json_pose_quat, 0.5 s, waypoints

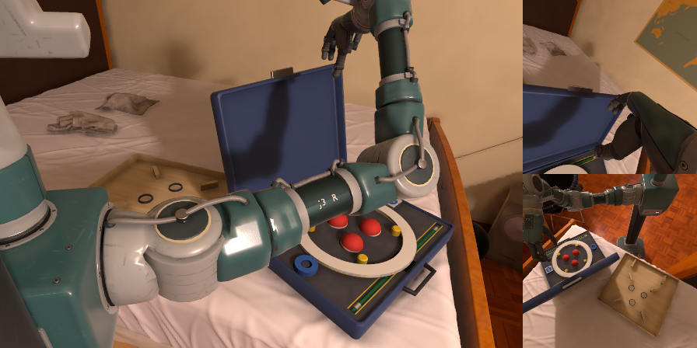R 511 -522 450, 23 7 -97, 97 -11 22, 70, tips 15 5 125, 24 89 125, 6 89 125, -10 40 66, -21 39 60. Base. Camera -251 -187 648, 83 -19 -53, -20 -98 4
{"arm": {"position": [0.511, -0.522, 0.450], "rotation": [0.053, 0.736, 0.666, 0.110], "gripper": 0.070, "thumb": [0.015, 0.005, 0.125], "index": [0.024, 0.089, 0.125], "middle": [0.006, 0.089, 0.125], "ring": [-0.010, 0.040, 0.066], "little": [-0.021, 0.039, 0.060]}, "base": [0.000, 0.000, 0.000]}

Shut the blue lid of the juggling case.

{"arm": {"position": [0.596, -0.446, 0.442], "rotation": [0.125, 0.642, 0.739, 0.159], "gripper": 0.069, "index": [0.023, 0.089, 0.126], "middle": [0.006, 0.089, 0.126]}}
